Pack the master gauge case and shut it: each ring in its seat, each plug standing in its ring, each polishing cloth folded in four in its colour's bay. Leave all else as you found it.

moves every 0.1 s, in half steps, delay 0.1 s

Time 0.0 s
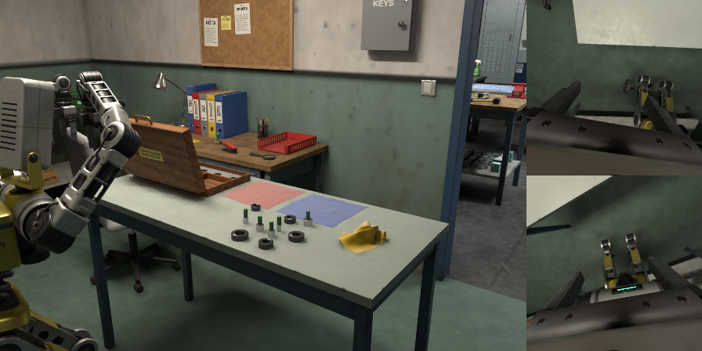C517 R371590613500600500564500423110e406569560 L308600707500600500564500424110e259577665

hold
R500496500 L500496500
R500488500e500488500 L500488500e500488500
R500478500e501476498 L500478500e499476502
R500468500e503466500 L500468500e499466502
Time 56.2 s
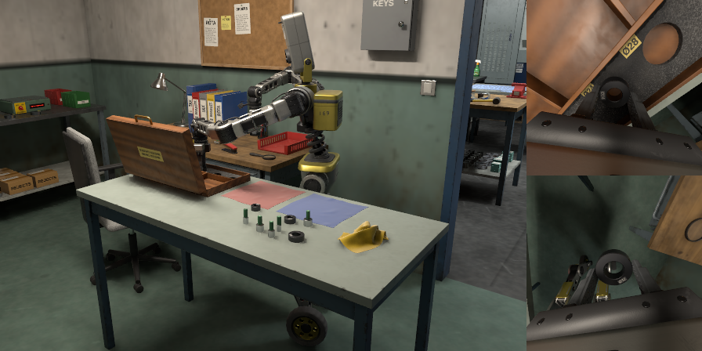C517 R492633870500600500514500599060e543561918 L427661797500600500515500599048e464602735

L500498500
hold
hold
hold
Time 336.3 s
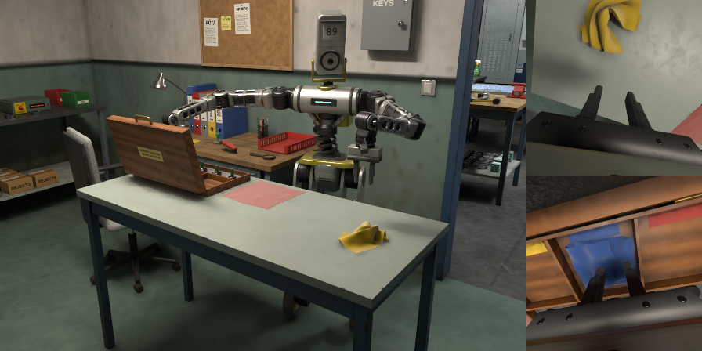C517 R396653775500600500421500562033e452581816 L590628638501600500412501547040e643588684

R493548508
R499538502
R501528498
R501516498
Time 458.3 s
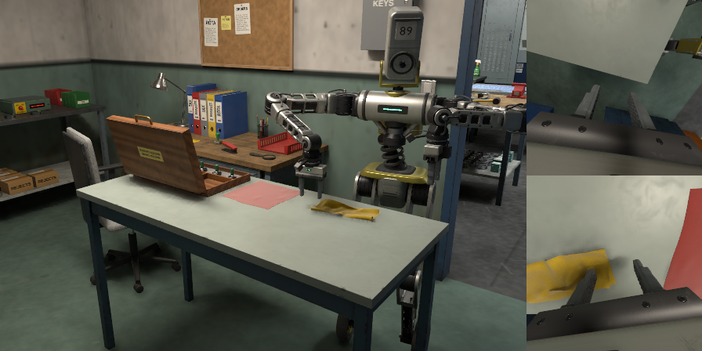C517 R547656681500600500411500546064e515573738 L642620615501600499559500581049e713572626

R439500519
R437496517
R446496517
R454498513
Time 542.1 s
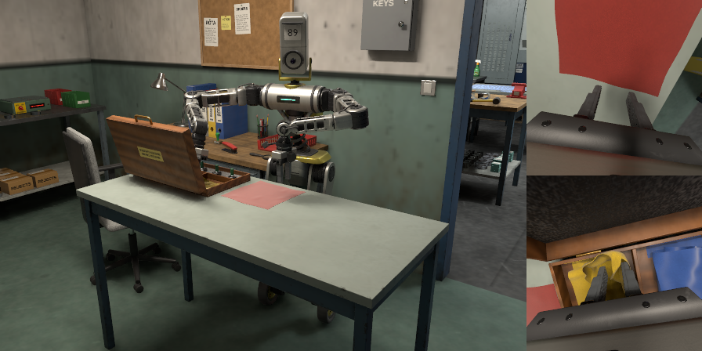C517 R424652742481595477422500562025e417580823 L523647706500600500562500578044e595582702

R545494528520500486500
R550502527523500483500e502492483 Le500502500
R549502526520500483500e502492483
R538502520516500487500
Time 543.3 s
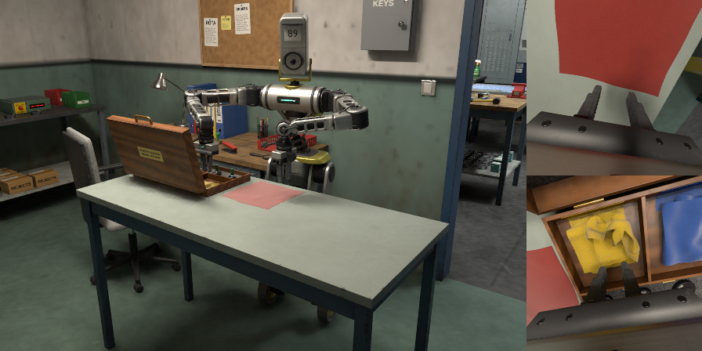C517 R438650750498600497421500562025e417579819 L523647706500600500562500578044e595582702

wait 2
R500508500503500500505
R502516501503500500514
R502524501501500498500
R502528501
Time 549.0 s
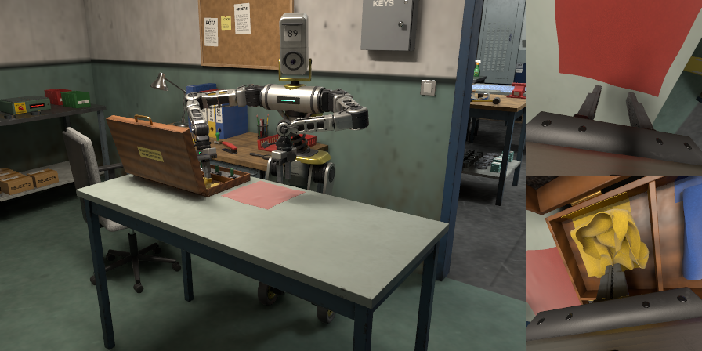C517 R439657751513594469426530560002e417584836 L523647706500600500562500578044e595582702

R503490500485502495500
R500494500
R500498500498500499500
hold
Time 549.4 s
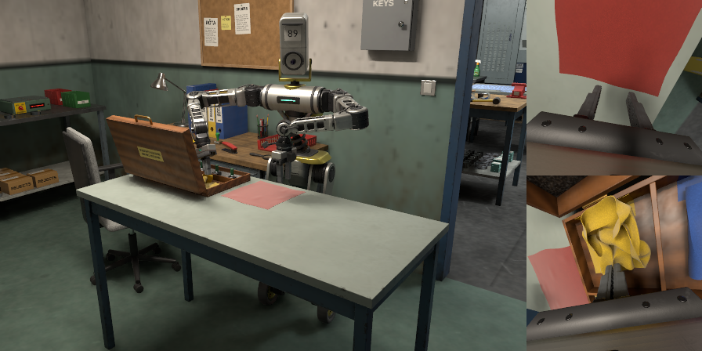C517 R440655751516591461427537558002e417584840 L523647706500600500562500578044e595582702

hold
hold
hold
hold
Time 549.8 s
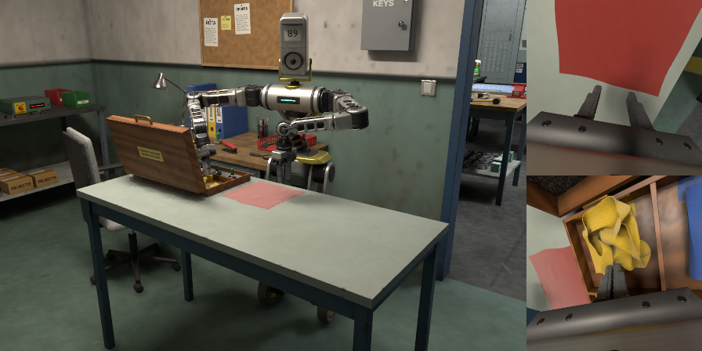C517 R440655751516591461427538558002e417584840 L523647706500600500562500578044e595582702

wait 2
R501500498497500497500
R501498498494500492500
R501496498489502488500
R501496498486500485500
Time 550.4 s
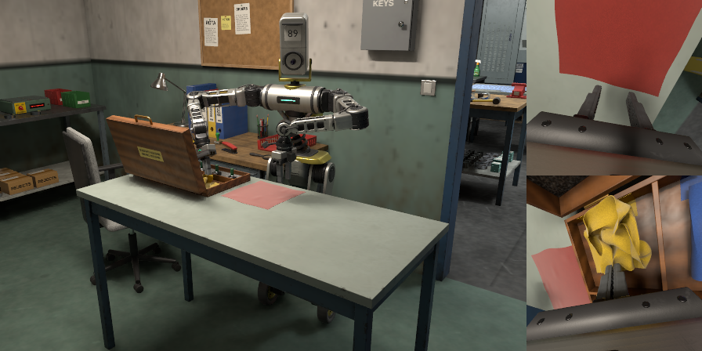C517 R440655751520589458429542556002e417584842 L523647706500600500562500578044e595582702

R503496497487500484500
R503496497487500484500
R504496498486500483500
R501494498487500484500
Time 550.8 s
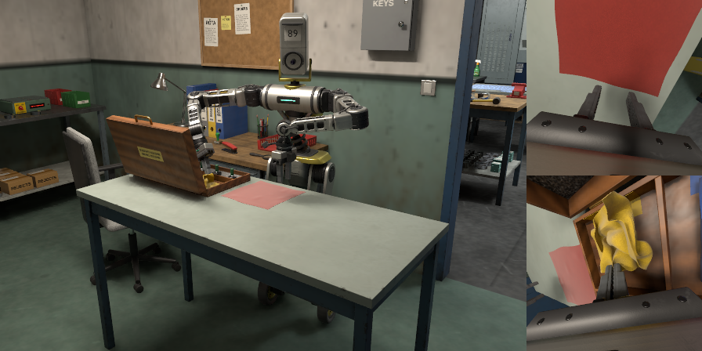C517 R441654750530581450435556552002e418585846 L523647706500600500562500578044e595582702

R498494499489500488500
R501498498494500492500
R501498498
hold
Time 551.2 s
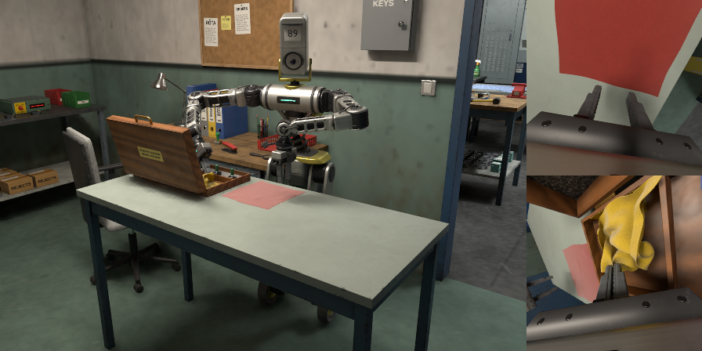C517 R441653750536575445440564548002e419585847 L523647706500600500562500578044e595582702

hold
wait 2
R504502498498500499500
R510504495
R514508493497500497500
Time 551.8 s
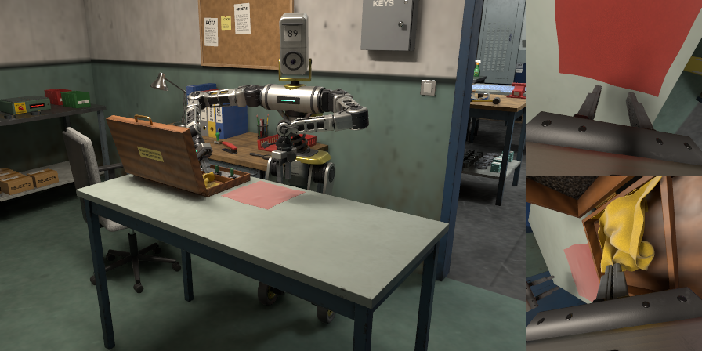C517 R441653749537575444440565548002e419585847 L523647706500600500562500578044e595582702

R515510492
R512512495501498498500
R507514498
R499518504506498502500
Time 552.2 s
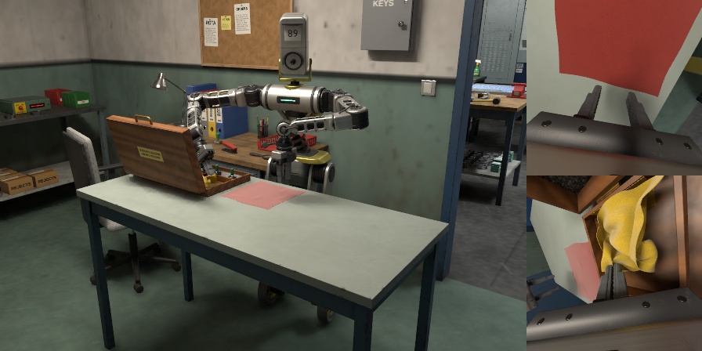C517 R444655748538574444441566547002e418587845 L523647706500600500562500578044e595582702

R494520510510496506500
R488516511513496509500
R484512513514498512500
R483510514515498513500
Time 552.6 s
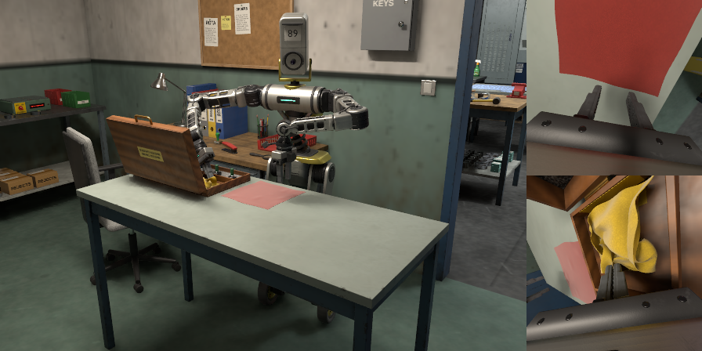C517 R442659750535580451437559550002e418587843 L523647706500600500562500578044e595582702

R483508514515498513500
R481508513515498513500e496488486
R484508513517498514500
R489506509515498513500
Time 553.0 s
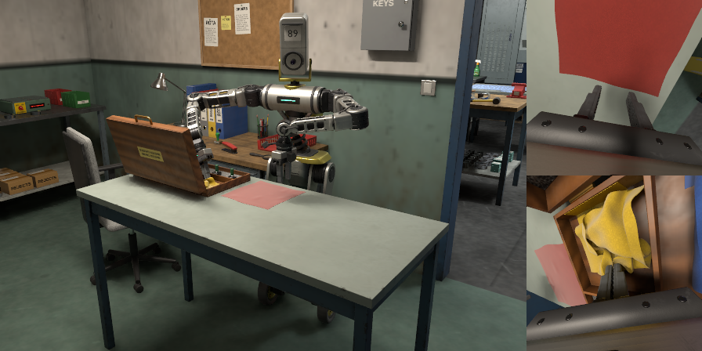C517 R439661753529587460431548555002e417585841 L523647706500600500562500578044e595583702

R493504508512498510500
R495502506509500508500
R495502503508500507500
hold
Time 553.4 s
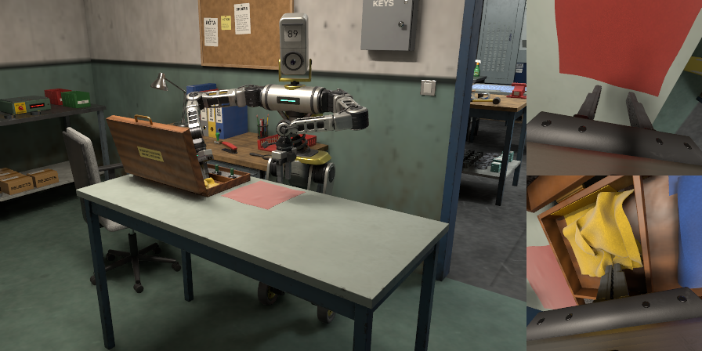C517 R437662755521593469427536558002e417584838 L523647706500600500562500578044e595583702

R499500502
hold
hold
R500502500505500504500
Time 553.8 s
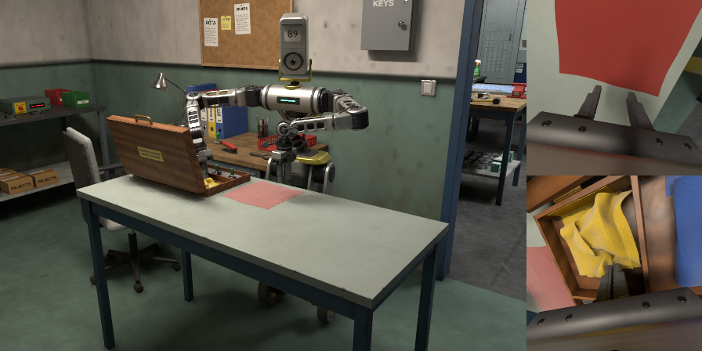C517 R437662755520593470427534559002e417584838 L523647706500600500562500578044e595583702

R499502502509498508500
R497502503514498512500
R495504506518498513500
R495504506519498514500
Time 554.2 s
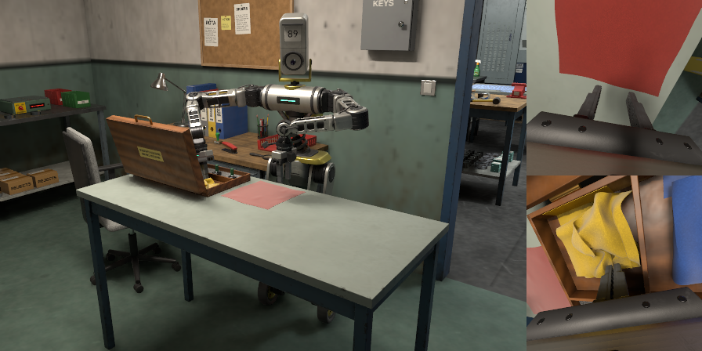C517 R436662755514597478424525560002e417584833 L523647706500600500562500578044e595583702

R496504505519500514500
R499506504519500514500
R499506504521498513500
R500506503518500510500
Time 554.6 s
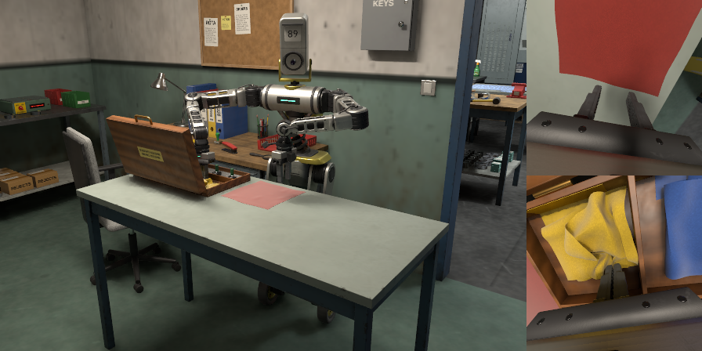C517 R435664757504600493422507562002e417584825 L523647706500600500562500578044e595583702

R502504501510500506500
R500502500
R500500500502500501500
hold
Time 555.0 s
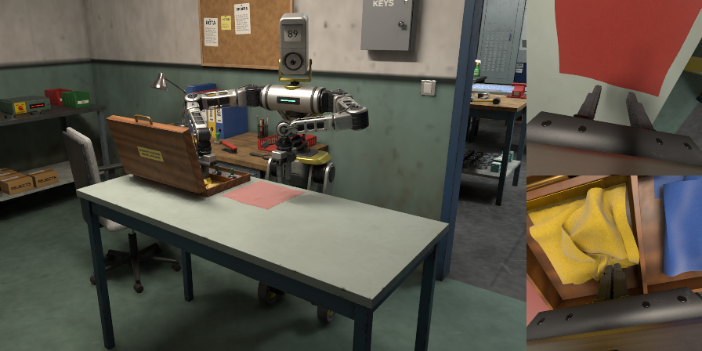C517 R435664757500600500422500562002e417584822 L523647706500600500562500578044e595583702

hold
hold
R503498497
R507496495
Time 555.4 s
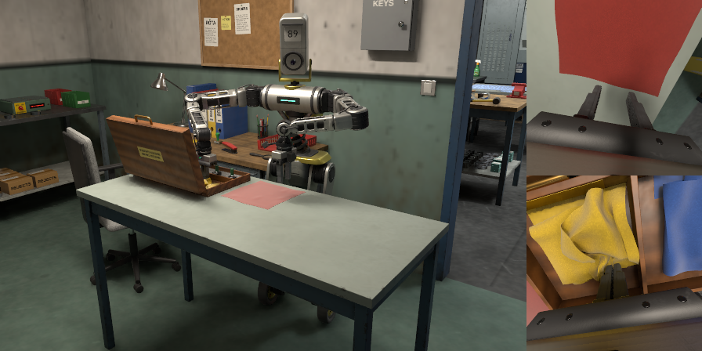C517 R436664757499600500422500562002e417584822 L523647706500600500562500578044e595583702

R511494494
R514494493498500499500
R518496492
R519500490
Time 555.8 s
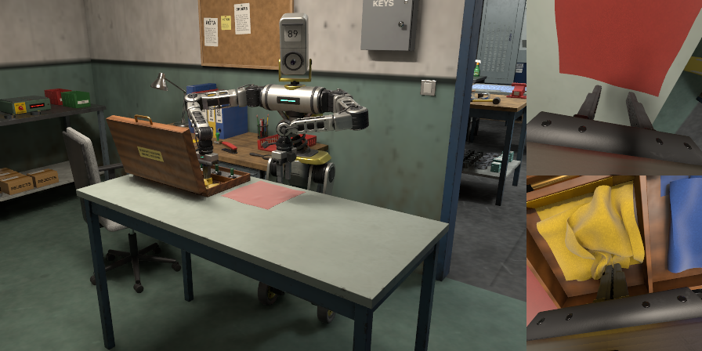C517 R439663755500600499422501562002e417584820 L523647706500600500562500578044e595583702

R519502487
R517502486
R516502487
R516502490
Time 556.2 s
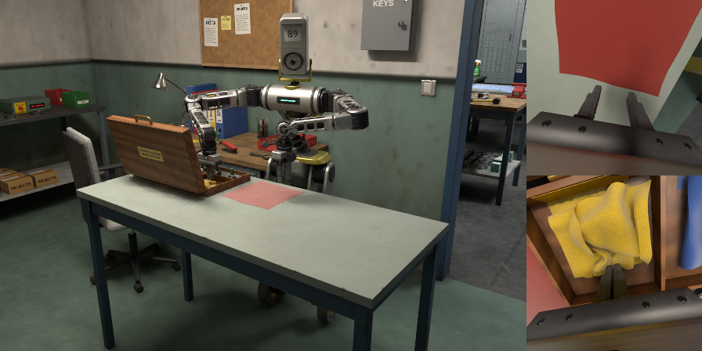C517 R443663752500600499422500562002e418585816 L523647706500600500562500578044e595583702

R515504492
R512506492
R504506495
R500506500
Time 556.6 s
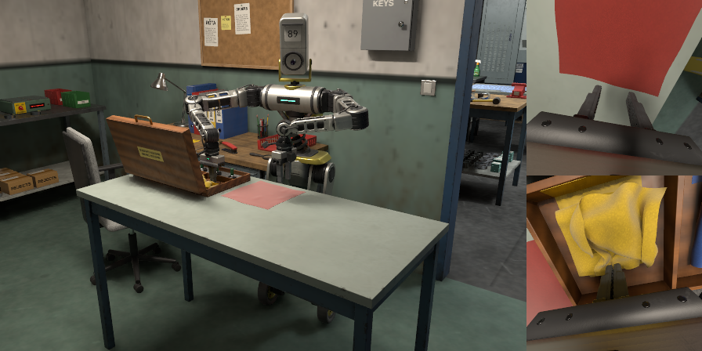C517 R445664751500600499422500562002e419586814 L523647706500600500562500578044e595583702

hold
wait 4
R500502500
R500504500
R500506500
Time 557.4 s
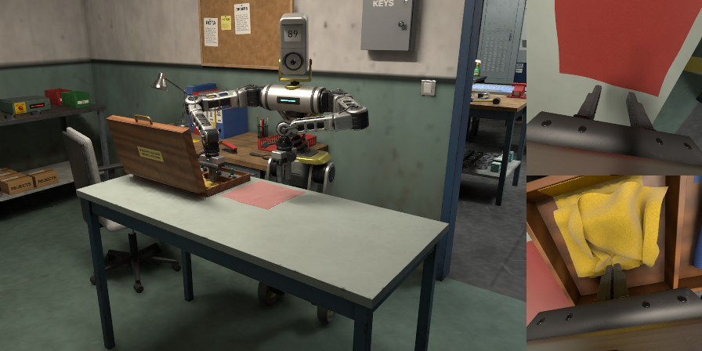C517 R445665751500600499422501562002e419586814 L523647706500600500562500578044e595583702

R500506500
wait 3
L500500500
hold
hold
R500504500501500498514
R499504502501500498507
R499504502500500500507
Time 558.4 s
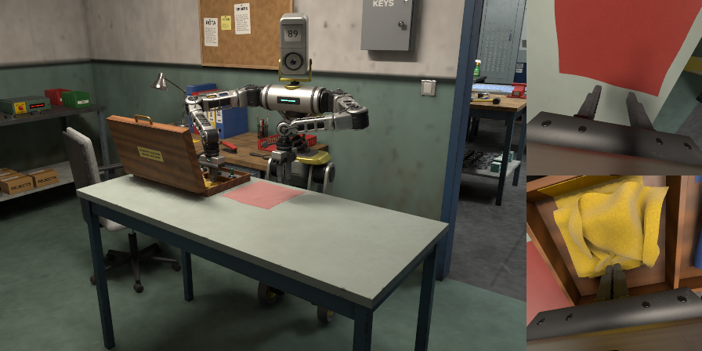C517 R445665751500600499422501562016e419586814 L523647706500600500562500578044e595583702

R497504503
R497504503500500500506
R497504503
R497504503501500498506
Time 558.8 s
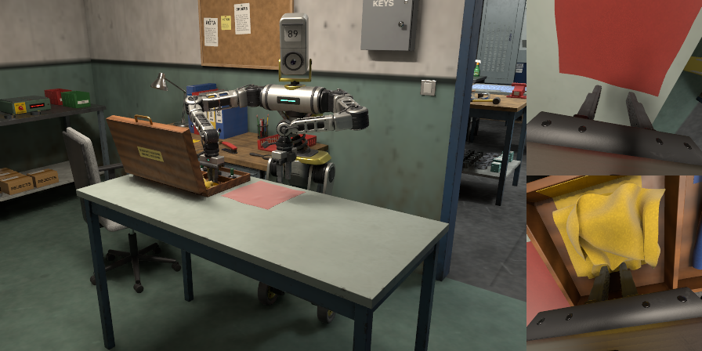C517 R445665751500600499422501562019e419586815 L523647706500600500562500578044e595583702

hold
R497504503502500501507
hold
R497504503500500500506
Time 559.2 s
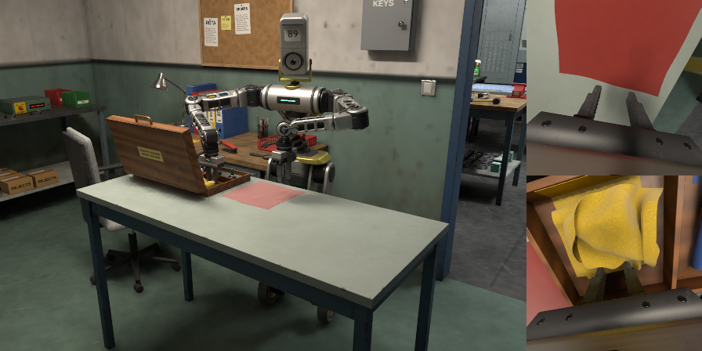C517 R444665751500600499421500562031e419586815 L523647706500600500562500578044e595583702

R496504505
R497504503501500498507
R497504503
hold
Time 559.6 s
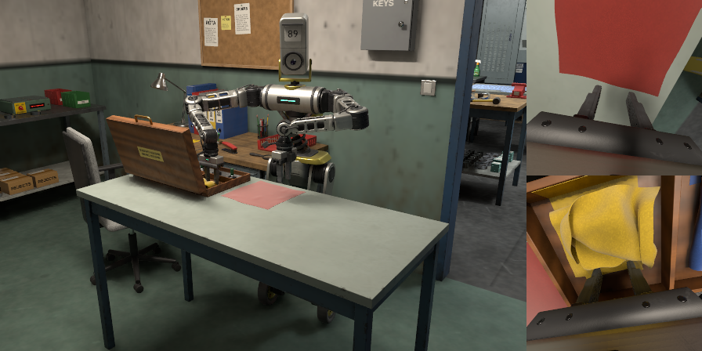C517 R444665752501600499421501562043e418586815 L523647706500600500562500578044e595583702

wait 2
R500500500
R497494500
R497486500
R497474500500502503500
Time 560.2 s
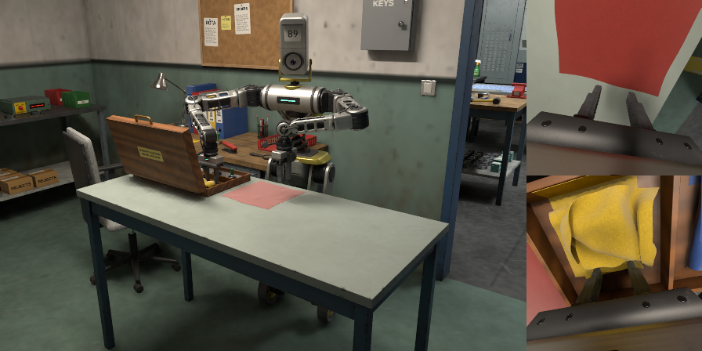C517 R443664752501600500421501562044e418586816 L523647706500600500562500578044e595583702

R497464497499502504500
R497460497496500505500
R497462497492500506500
R498462496489500509500
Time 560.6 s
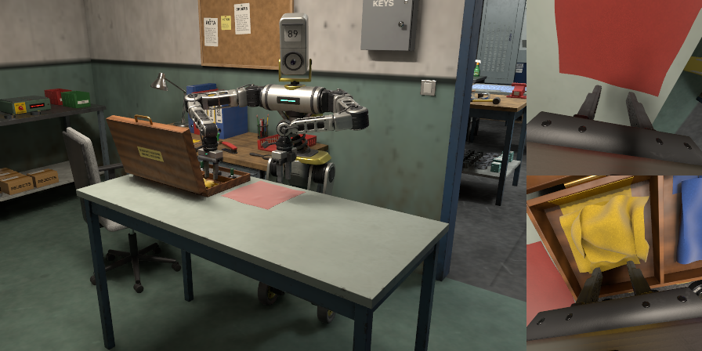C517 R443656752498600498422500562044e418582818 L523647706500600500562500578044e595583702

R500462497489500509500
R500468497491500508500
R498480499493500505500
R498490499
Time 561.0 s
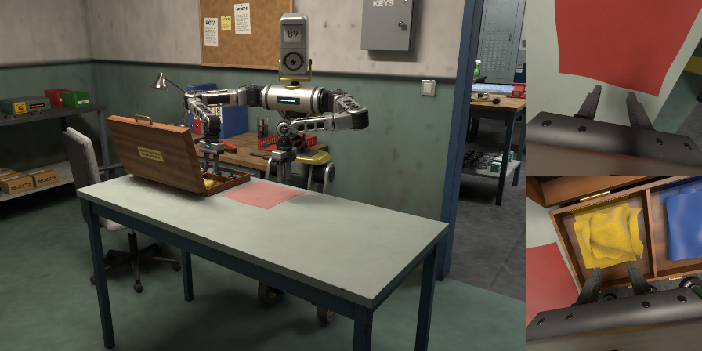C517 R443649751491599490422500562044e417580821 L523647706500600500562500578044e595583702

hold
hold
hold
R500496494500500500507
R498492487500500500522
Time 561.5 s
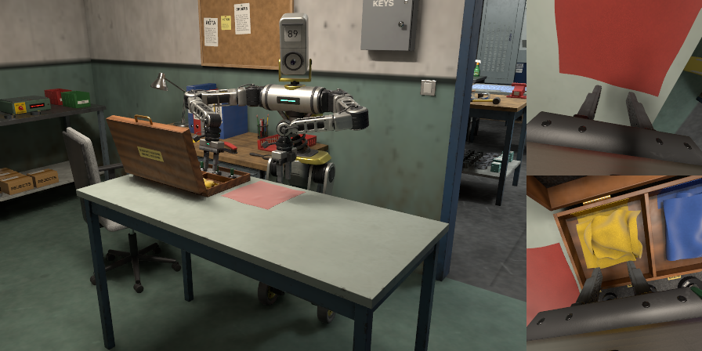C517 R442648751491599489422500562044e417580820 L523647706500600500562500578044e595583702

R497490482
R500488479500500500514
R500486479
R500486479501500498514
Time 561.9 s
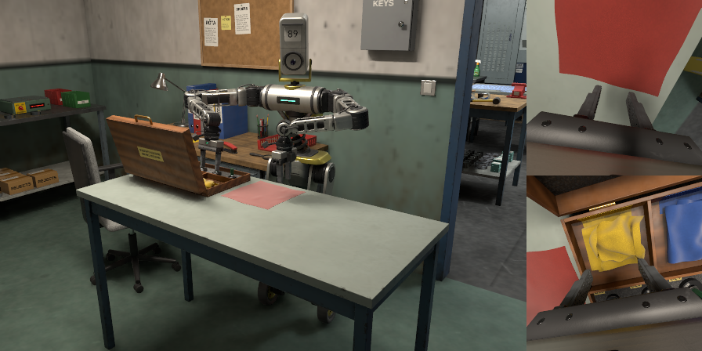C517 R442646747491599489422500563080e418579817 L523647706500600500562500578044e595583702

R500488479e503490481
R500490479500500500507e503490481
R497494482
R496496489
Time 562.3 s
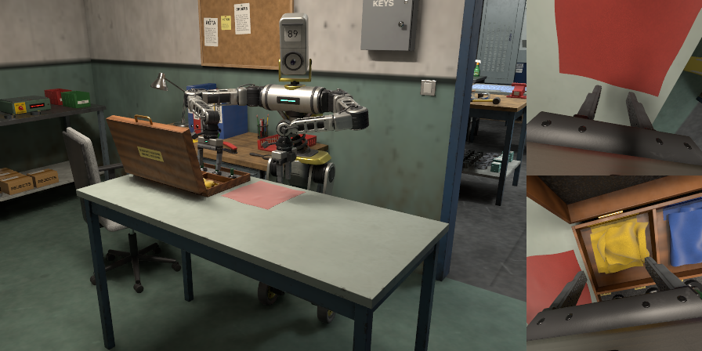C517 R442643742491599490422500562101e419578813 L523647706500600500562500578044e595583702

R498498493
hold
R500500500
hold
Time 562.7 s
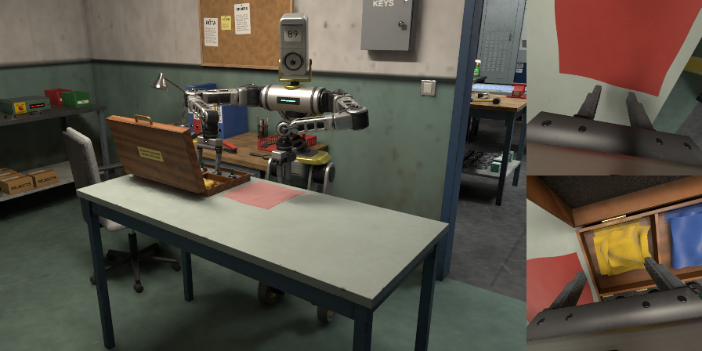C517 R442643741491599490422500562101e419578812 L523647706500600500562500578044e595583702

R499500502500500500493
R490504502499500502500
R482510503496500502487
R471514506495500503500
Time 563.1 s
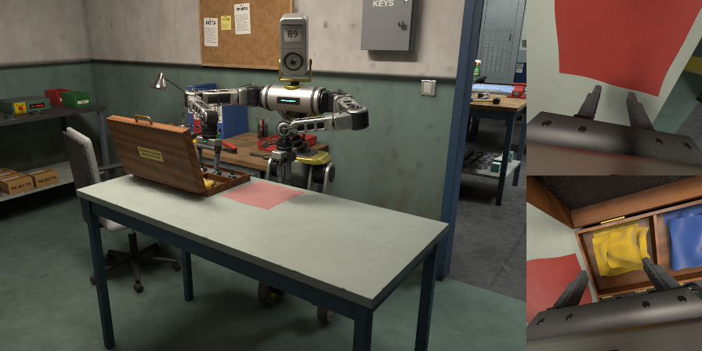C517 R440644741491599488422500562081e418578814 L523647706500600500562500578044e595583702

R462514507495500503487
R459514507495500503500
R458514509493500505488
R458516512495500506500
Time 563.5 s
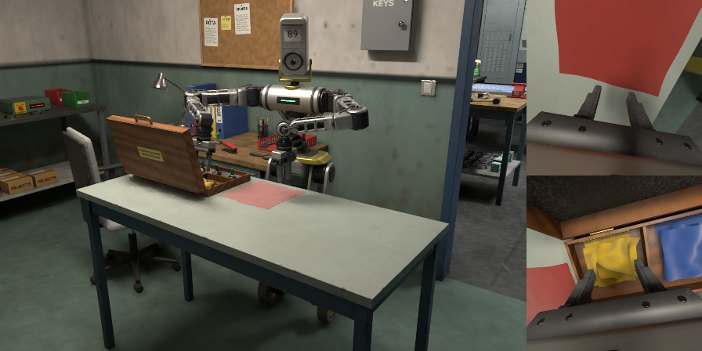C517 R432646742488598485422501562056e417579818 L523647706500600500562500578044e595583702

R461516511495500506495
R471512509
R481506507496498502500
hold
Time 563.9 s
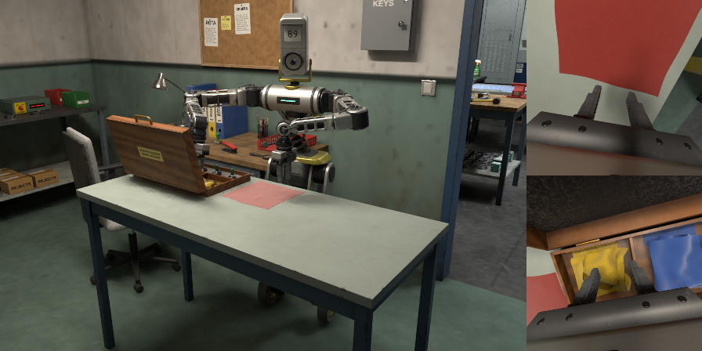C517 R424650745485597481421500562051e417581824 L523647706500600500562500578044e595583702

R497500500500500500500
hold
hold
R500504500500500500491
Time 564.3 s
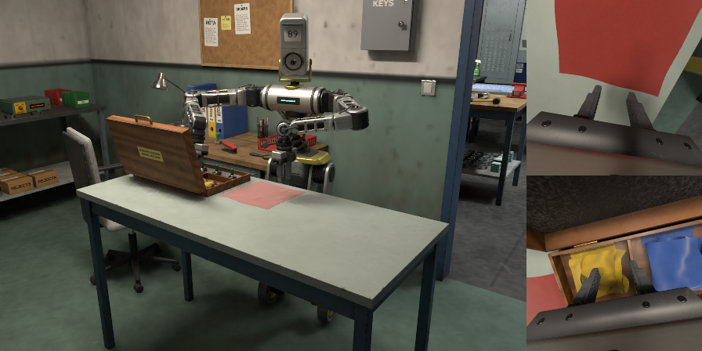C517 R424650745485597481421500562051e417581824 L523647706500600500562500578044e595583702

R499512502501500498475
R497522503504500498500
R496526505504502498500e501502493
R496526505e501502493
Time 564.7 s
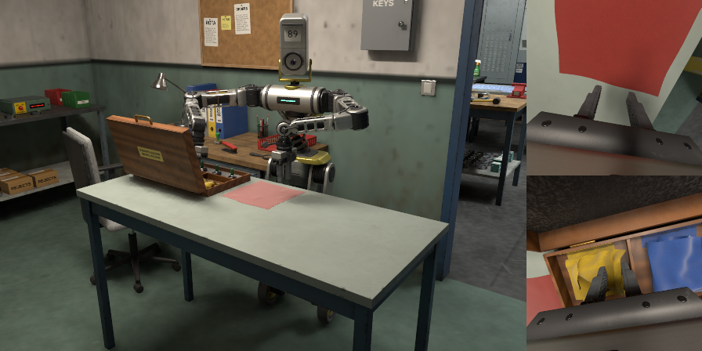C517 R423653745486597483422500562026e417582824 L523647706500600500562500578044e595583702

R497524503501500498500
R500524500
R501524498
R501518498
